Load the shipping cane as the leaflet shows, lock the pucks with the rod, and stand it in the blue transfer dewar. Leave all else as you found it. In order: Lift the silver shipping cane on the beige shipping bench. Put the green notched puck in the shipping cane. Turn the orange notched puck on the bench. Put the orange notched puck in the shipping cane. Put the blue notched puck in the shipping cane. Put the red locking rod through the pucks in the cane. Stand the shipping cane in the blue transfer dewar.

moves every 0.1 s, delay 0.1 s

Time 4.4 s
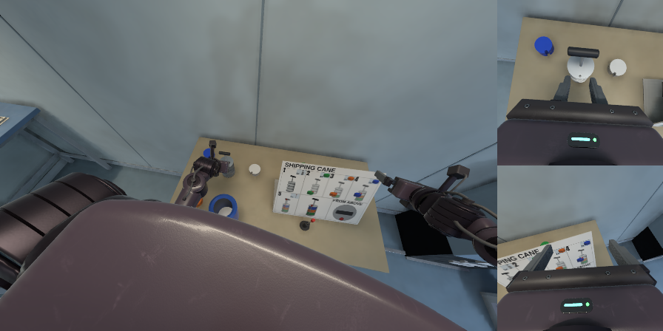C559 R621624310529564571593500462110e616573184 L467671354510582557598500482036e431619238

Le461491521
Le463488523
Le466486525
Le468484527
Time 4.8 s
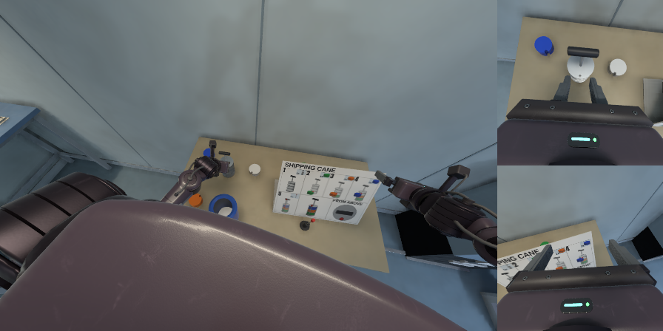C559 R621624310529564571593500462110e616573184 L467671354510582557598500482036e413615247

Le470482529
Le473481530
Le477480531
Le480479531
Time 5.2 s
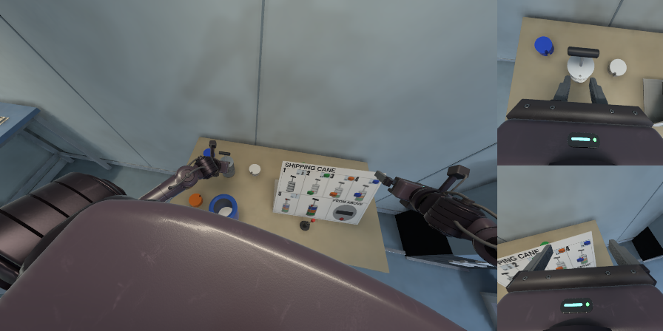C559 R621624310529564571593500462110e616573184 L467671354510582557598500482036e400607260

Le483478532
Le486477532
L500499499e490478530
Le493479528
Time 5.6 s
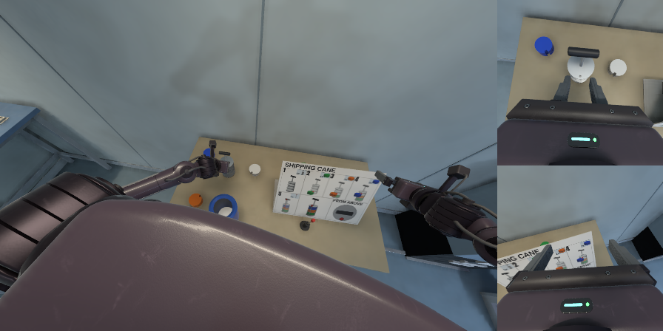C559 R621624310529564571593500462110e616573184 L467671354510582557598500482036e392597273

Le495480527
Le497481525
Le499484521
L499500499
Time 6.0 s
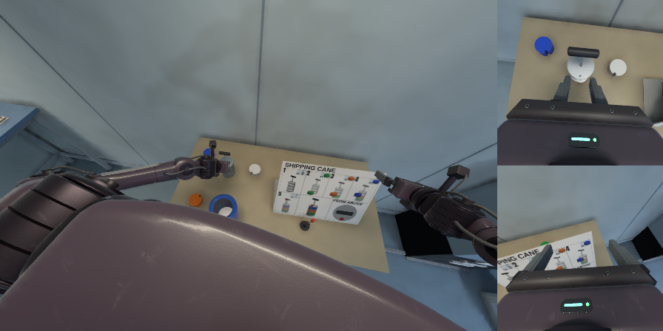C559 R621624310529564571593500462110e616573184 L467671354510582557598500482036e389587285

hold
hold
hold
L502503507
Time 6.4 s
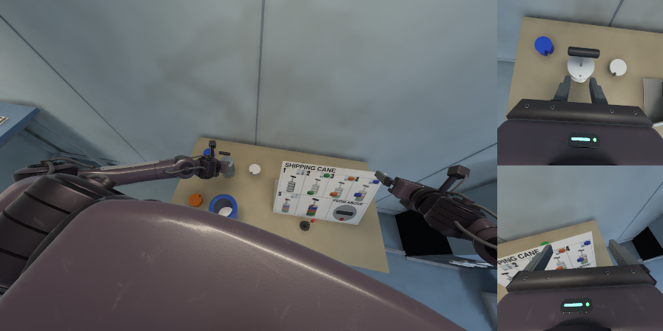C559 R621624310529564571593500462110e616573184 L467671354510582556598500482036e389585288

L503507515
L504510520
L504510521
L504509518
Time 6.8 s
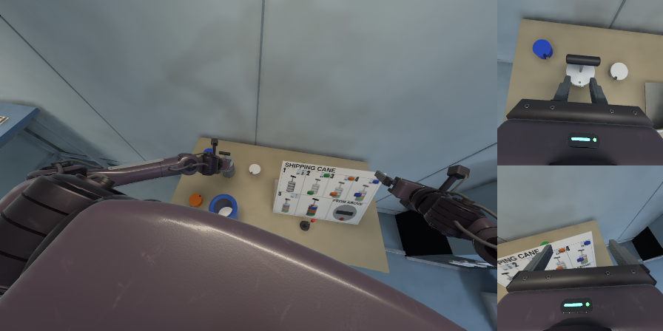C559 R621624310529564571593500462110e616573184 L468674360510582556598500482036e392589289

L503507514
L502503508
hold
hold
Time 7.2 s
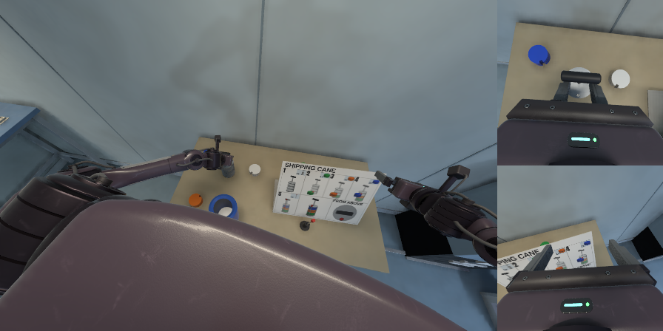C559 R621624310529564571593500462110e616573183 L470678366510582556598500482036e396594290

hold
L499499499500501500464
hold
hold
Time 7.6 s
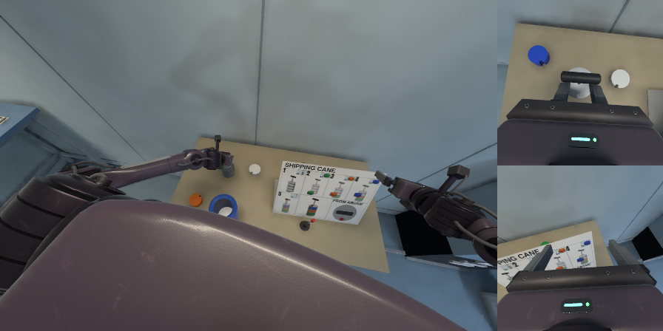C559 R621624310529564571593500462110e616573184 L470678366511582556598500481036e396593290

hold
hold
hold
hold
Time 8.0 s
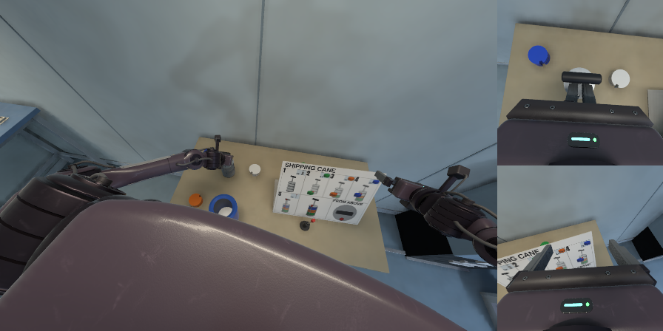C559 R621624310529564571593500462110e616573184 L470678366511582556598500481007e396593290

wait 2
L501494500500502500500
L503488501500504500500
L506485505501509499500
L509487506501513500500
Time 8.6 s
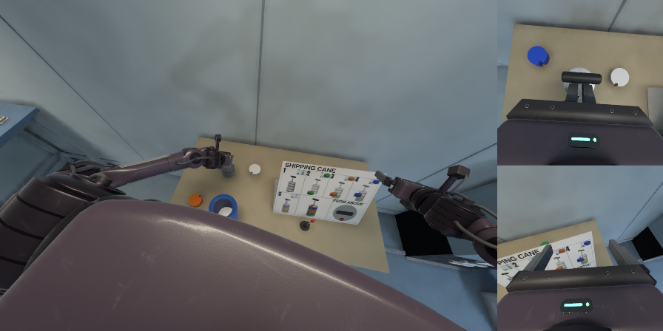C559 R621624310529564571593500462110e616573183 L471676366512583555598500478007e396593290

L509489506502515501500e501493509
L510492507502515500500e502494509
L509497507501515499500e503498508
L509500506500516500500e505501508
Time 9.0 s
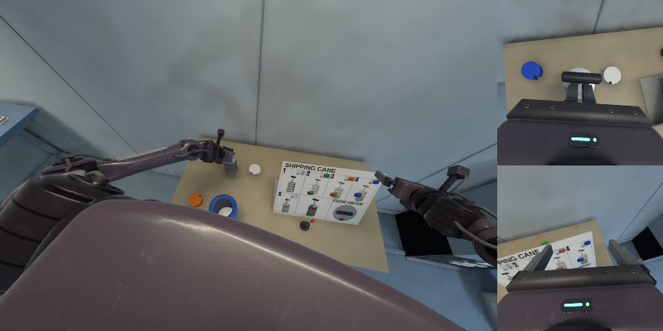C559 R621624310529564571593500462110e616573183 L475673370524582552590500457007e396590293

L508501505501515500500e506501507
L507501504501512500500
L505501502501509500500
L503499502501506500500
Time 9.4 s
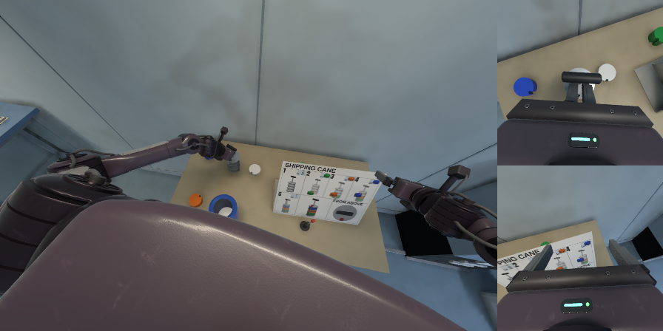C559 R621624310529564571593500462110e616573183 L479674372535582545579500438007e398590296

hold
hold
hold
hold
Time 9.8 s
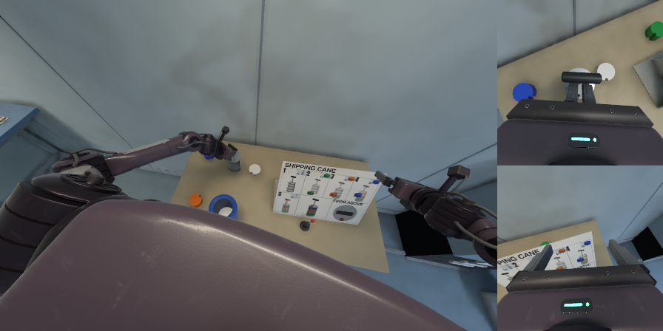C559 R621624309529564571593500462110e616573183 L480675373538582543575500434007e399590297

hold
hold
hold
L499497499502500500500
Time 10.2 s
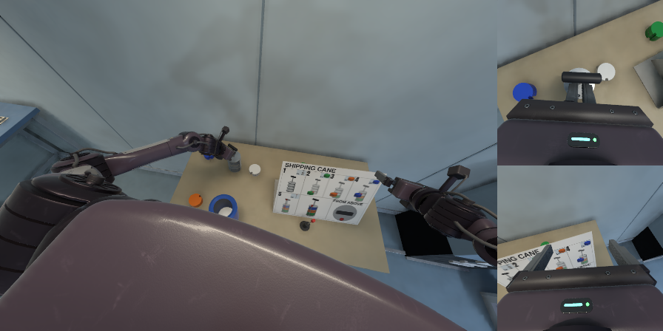C559 R621624309529564571593500462110e616573183 L480675373538582542575499434007e399590297

L500499498
L499502497
L499504497
L499504497501500500500
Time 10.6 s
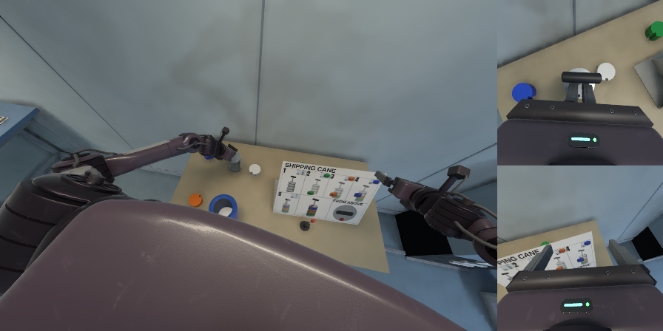C559 R621624310529564571593500462110e616573183 L479676373538582543575500434007e399590296

L499502497
L499500498501500499500
hold
hold
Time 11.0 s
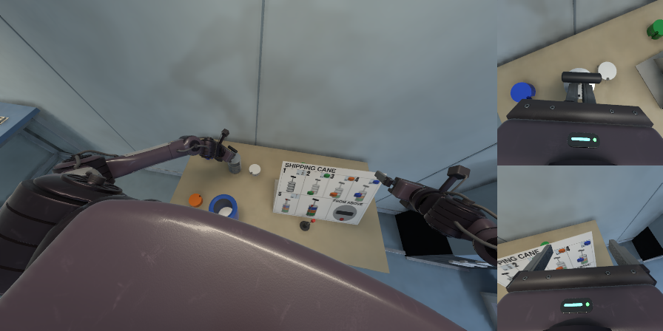C559 R621624310529564571593500462110e616573183 L479677373538581544575500434007e399591296

hold
L499498499
hold
hold
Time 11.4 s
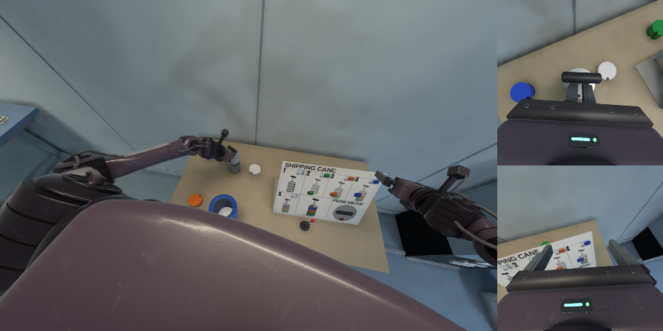C559 R621624310529564571593500462110e616573183 L479677373539581544575500434007e399591296

hold
L500499499500500500540
L500499499500500500540
L500499499500500500540
L500499499500500500540
L500499499500500500540
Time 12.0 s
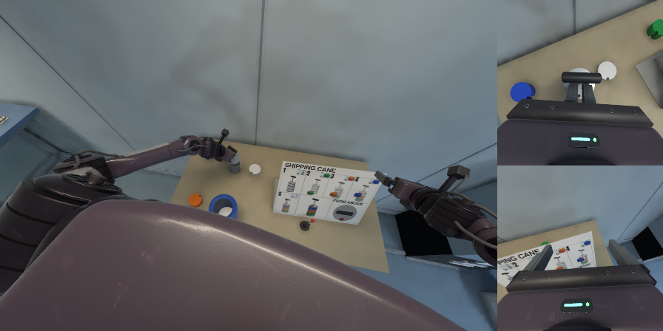C559 R621624310529564571593500462110e616573183 L479677373538581544575500434010e399591296

L499500499500500500540
L499500499500500500540
L499500499501500500540
L499500499501500500530
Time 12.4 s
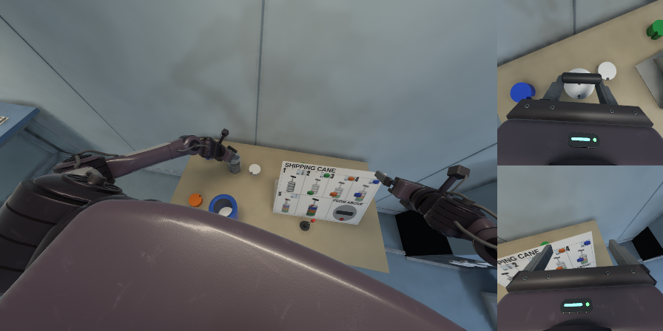C559 R621624310529564571593500462110e616573183 L479677373538581544575500434068e399591296

L499499499500500500500
L500499499
L500499499
L498498496
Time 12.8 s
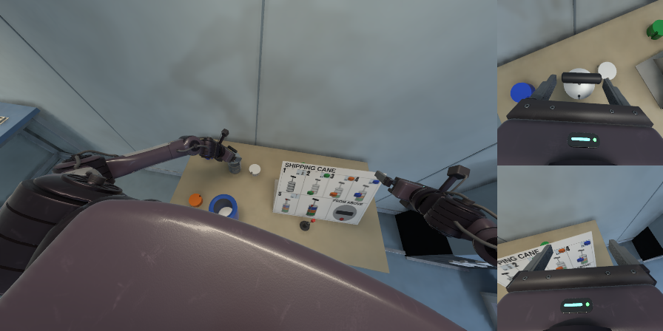C559 R621624310529564571593500462110e616573183 L479677373538581544575500434090e399591296

L493495491
L488490486
L484484482500501501500
L486477487500504501500
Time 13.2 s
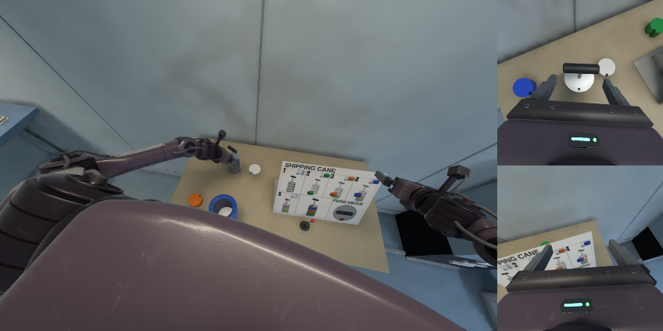C559 R621624310529564571593500462110e616573183 L476674368538581544575500434090e395588294

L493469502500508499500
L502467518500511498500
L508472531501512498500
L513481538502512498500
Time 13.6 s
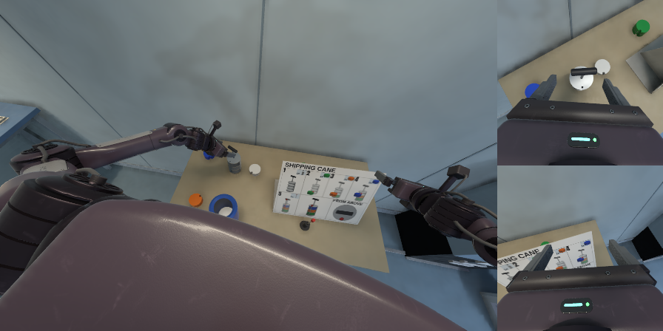C559 R621624310529564571593500462110e616573184 L474662372545581539566500425090e391580296

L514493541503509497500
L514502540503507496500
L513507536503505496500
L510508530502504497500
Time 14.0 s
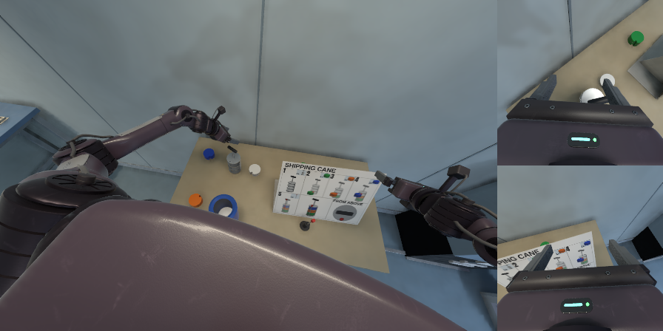C559 R621624310529564571593500462110e616573183 L480660390554577536555500417090e401586303

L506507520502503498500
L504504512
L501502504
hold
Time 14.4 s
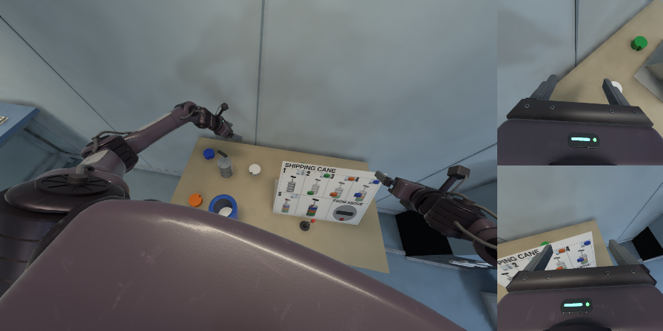C559 R621624309529564571593500462110e615573183 L483663398557574535552500415090e410589309

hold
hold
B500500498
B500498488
